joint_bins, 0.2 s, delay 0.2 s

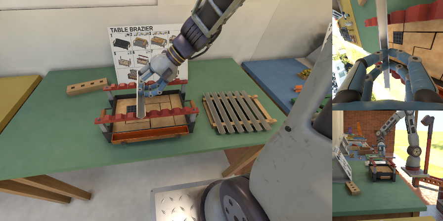R joints -6 10 129 59 54 55, 688 211 188, 1 69 -72, -2 -72 -69, 0, tips 18 -4 145, 18 8 145, -18 9 145, -18 -4 145. Torso joints 355. Base. Camera 308 180 503, 65 -9 -76, -14 -99 0

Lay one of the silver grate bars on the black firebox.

116 132 126 136 121 130 0 128 128 128 128 128 128 128 128 128 128 128 128 128 128 128 128
